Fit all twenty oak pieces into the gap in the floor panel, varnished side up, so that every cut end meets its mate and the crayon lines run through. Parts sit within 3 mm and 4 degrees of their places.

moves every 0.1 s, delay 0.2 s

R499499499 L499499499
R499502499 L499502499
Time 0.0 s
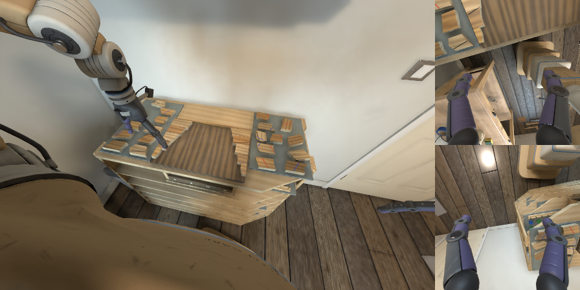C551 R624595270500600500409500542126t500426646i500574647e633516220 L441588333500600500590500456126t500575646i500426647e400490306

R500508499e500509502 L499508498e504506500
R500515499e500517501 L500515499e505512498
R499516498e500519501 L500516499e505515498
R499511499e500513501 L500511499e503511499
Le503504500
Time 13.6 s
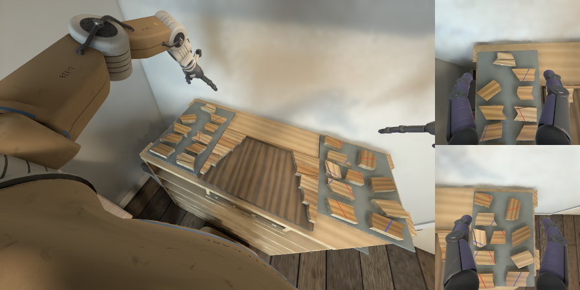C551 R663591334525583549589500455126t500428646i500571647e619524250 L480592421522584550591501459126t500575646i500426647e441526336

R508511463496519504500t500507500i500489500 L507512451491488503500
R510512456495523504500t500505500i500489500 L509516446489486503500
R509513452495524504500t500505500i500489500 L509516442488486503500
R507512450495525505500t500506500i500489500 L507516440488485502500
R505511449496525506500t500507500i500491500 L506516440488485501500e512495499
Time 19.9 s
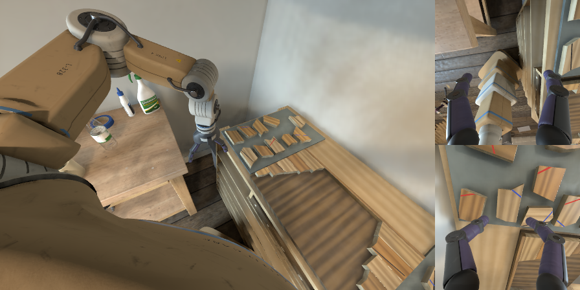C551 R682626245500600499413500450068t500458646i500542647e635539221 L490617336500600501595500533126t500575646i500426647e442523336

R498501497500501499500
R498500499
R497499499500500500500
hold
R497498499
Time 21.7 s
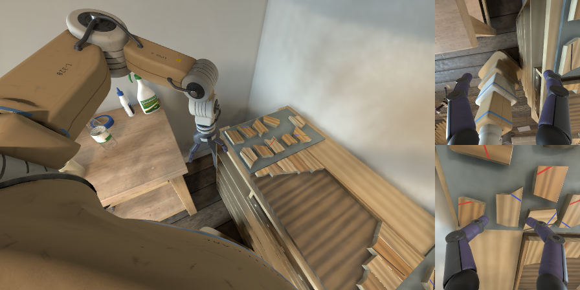C551 R682629243500600500411500455067t500458646i500541647e635541221 L490617336500600501595500533126t500575646i500426647e443523336

R496519497
R497516498
R497511500
R497507500
R498502499
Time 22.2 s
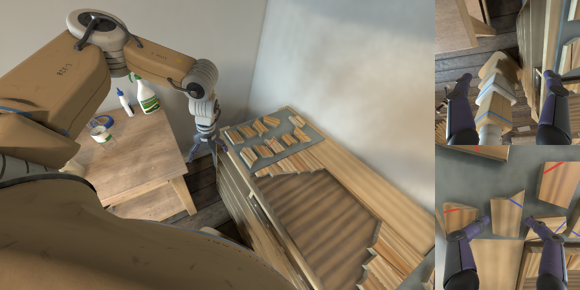C551 R682640243500600500410500456064t500459646i500540647e633548223 L490617336500600501595500533126t500575646i500426647e442523336

Ri500501500
hold
R497498499
Rt500506500i500494500
R497498499t500512500i500488500
Rt500508500i500492500
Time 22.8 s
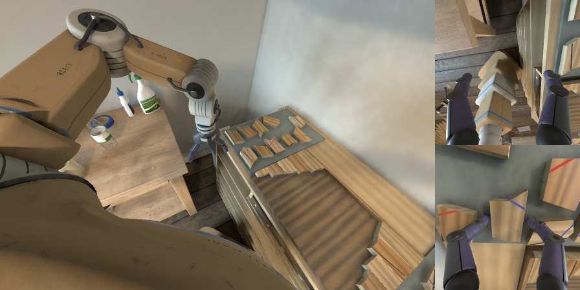C551 R682642243500600500410500456065t500459646i500540647e632551225 L490617336500600501595500533126t500575646i500426647e442523336

Rt500503499i500494499
Rt500509497i500484496
Rt500516496i500475493
Rt500517496i500475493
R497498499t500520495i500473492
R497497499
R497493499
R496489499
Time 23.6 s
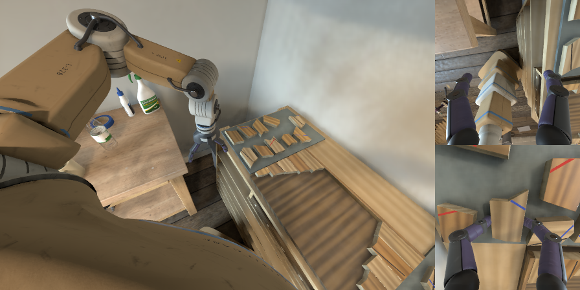C551 R682642243500600500410500456051t500466646i500533646e632551225 L490617336500600501595500533126t500575646i500426647e442523336

R492485501
R487481506
R478481515
R470483523
R462487533
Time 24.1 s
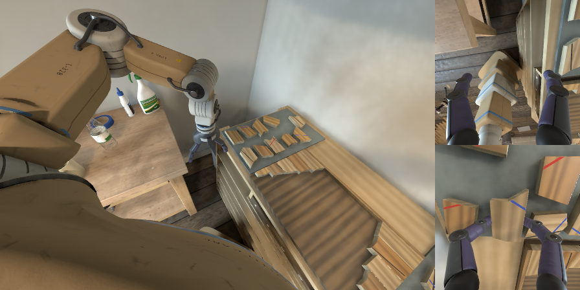C551 R680637244500600500410500456051t500466646i500533646e635545219 L490617336500600501595500533126t500575646i500426647e442523336

R457491539
R455493542
R455493541e495495526
R455494542e493493533
R457494542e490492538
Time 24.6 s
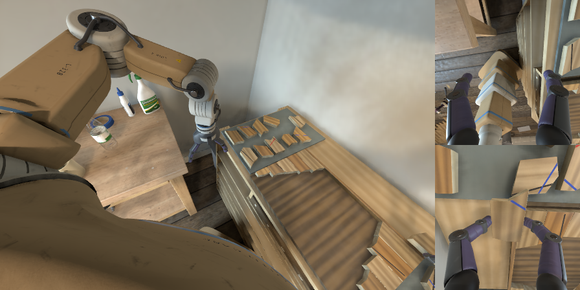C551 R661631262501600500410501456051t500466646i500533646e635542218 L490617336500600500594500533126t500575646i500426647e443524336

R459495541e486496538
R458495542e483495542
R459495541e479497541
R460494540e476499542
R458494539e471498541
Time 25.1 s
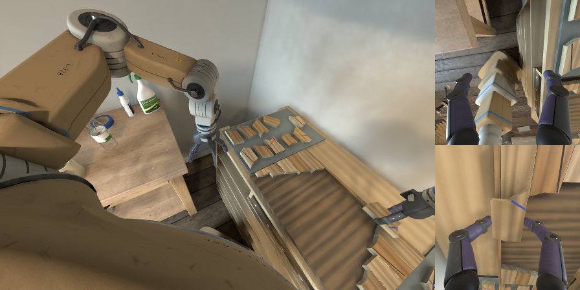C551 R638630286500600500410500456051t500466646i500533646e629538236 L490617336500600501594500533126t500575646i500426647e443524336

R455494540e466497541
R456495538
R462495533
R469496527
R477500519
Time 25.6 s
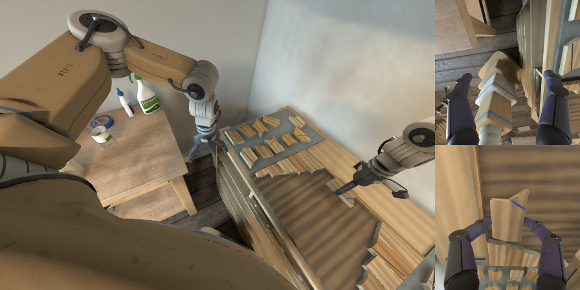C551 R616628307500600500410500456051t500466646i500533646e614537257 L490617335500600500595500533126t500575646i500426647e443524336

R487502510
R494503503
R498503499
hold
R500499497
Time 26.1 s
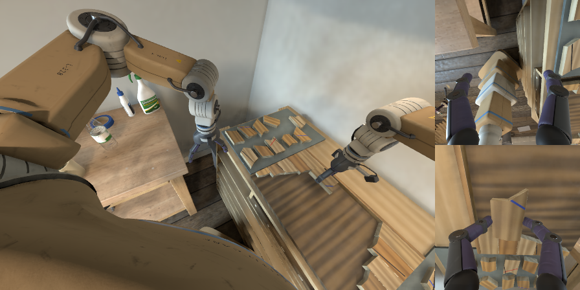C551 R606628317500600500410500456051t500466646i500533646e602539266 L491617335500600501595500533126t500575646i500426647e443523335

hold
hold
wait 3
R501499496
hold
hold
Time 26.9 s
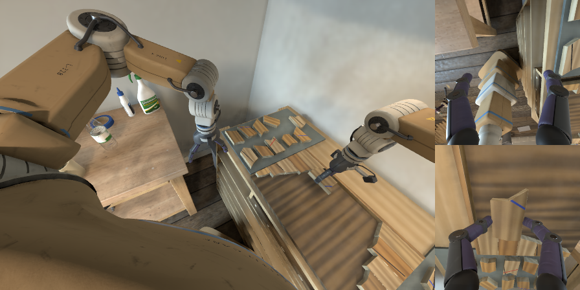C551 R606629317500600500410500456051t500466646i500533646e602539266 L491617335500600500595500533126t500575646i500426647e443524336

R499499497
R500502497
R500506497
R500510496
R501513496
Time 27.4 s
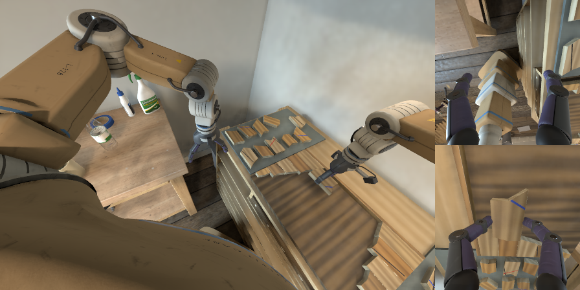C551 R606630317500600500410500456051t500466646i500533646e603540266 L491617335500600501595500533126t500575646i500426647e443524336

R500514497
R499512497
R499510497
R499507498
R499505497
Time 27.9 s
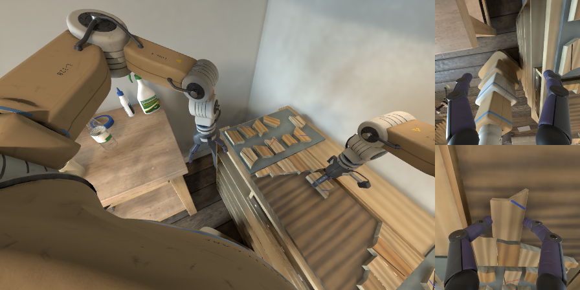C551 R607637316500600500410500456051t500466646i500533646e601545266 L490617335500600501595500533126t500575646i500426647e443524336

R499502497
hold
hold
Rt500510498i500486497
Rt500500501i500499500
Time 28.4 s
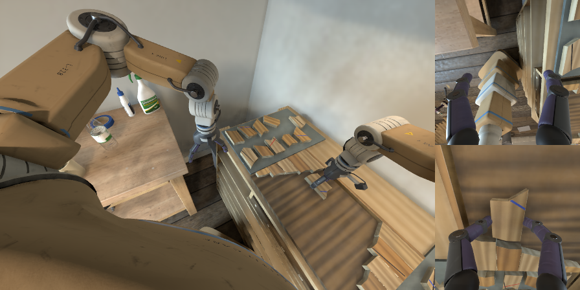C551 R607640316500600500410500456051t500466646i500533646e600547266 L491617335500600501595500533126t500575646i500426647e443524336

Rt500498500i500502500
Rt500496500i500504500
Rt500493499i500507500
Rt500493500i500507501
R499498497500499500500t500496500
Ri500502500
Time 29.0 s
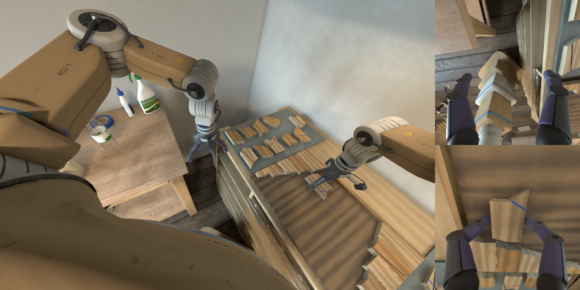C551 R607640316500600500410500456063t500460646i500539646e600547266 L491617335500600500595500533126t500575646i500426647e443524336

R499496497
R500493497
R502489495
R504484492500499500500
R510483486500498500500
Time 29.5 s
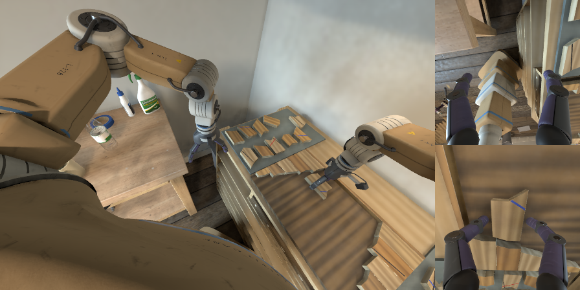C551 R607639316500600500411500455068t500457646i500542646e600546266 L491617335500600500595500533126t500575646i500426647e443524336

R518483479500496500500
R526487472499494500500
R533491465499492500500
R536493460500491500500
R537494458500490500500
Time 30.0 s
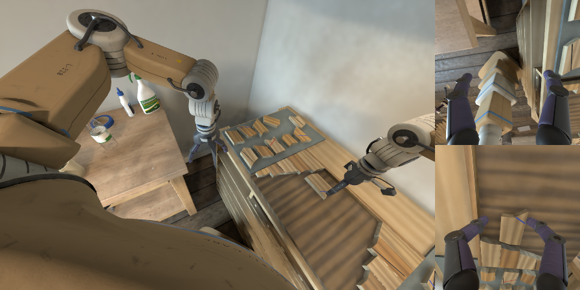C551 R616632307501600500414500448069t500457646i500542646e613540258 L491617335500600500595500533126t500575646i500426647e443524336

R538495457499490500500e524491468
R536494459499491501500
R536493460499491500500
R537495462499491500500
R535496465500491500500
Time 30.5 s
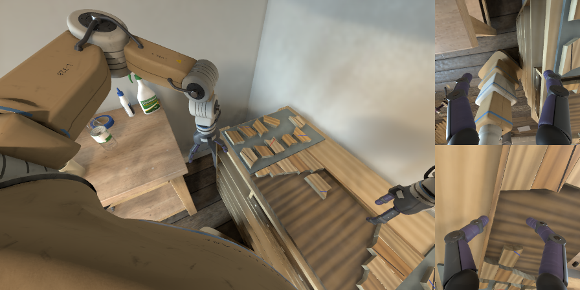C551 R637629285500600500425500434069t500457646i500542646e628535238 L490617336500600501595500533126t500575646i500426647e443524336

R529496469500493500500
R521495476500495499500
R514496483499496499500
R507497490
R501497496
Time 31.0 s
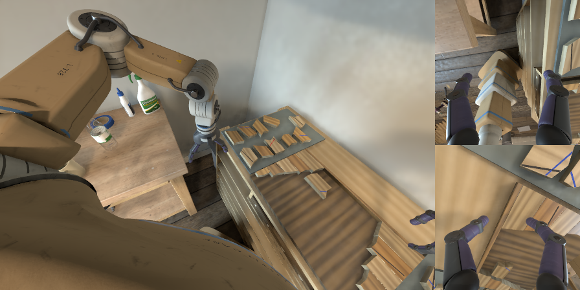C551 R653628269500600500434500424069t500457646i500542646e634533224 L490617336500600501595500533126t500575646i500426647e443524336

hold
hold
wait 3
R498498501
R498498502
hold
